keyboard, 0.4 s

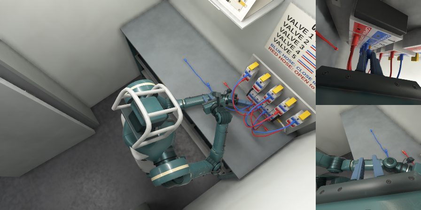R 135 1144 451, -27 59 76, 94 0 34, 21. L 397 1279 443, 93 -16 -32, -11 -98 17, 11. Base. Camera 1393, -12 93 34, 99 12 0

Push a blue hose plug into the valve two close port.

L> d2 r1 w1 x11
